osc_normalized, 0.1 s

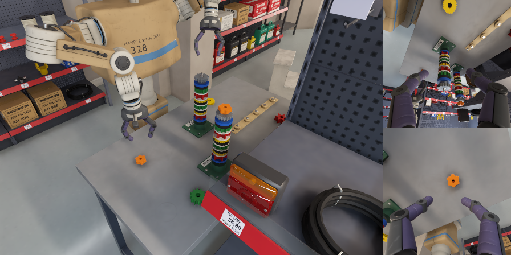R 373 -289 131, 0 6 -100, -57 -82 -5, 55, tips 0 -36 146, 0 36 147. L 310 157 307, 29 -37 -88, 78 62 0, 74, tips 0 46 146, 0 -45 147. Base. Camera 987 -646 754, -53 55 -65, 71 70 1

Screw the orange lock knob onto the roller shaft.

[0.003, -0.029, -0.058, -0.027, -0.002, 0.066, 0.12, 0.000, 0.000, 0.000, 0.000, 0.000, 0.000, 0.000, 0.000, 0.000, 0.000, 0.000, 0.000, -0.17, 0.000, 0.000, 0.000, 0.000, 0.000, 0.000, 0.000, 0.000, 0.000]
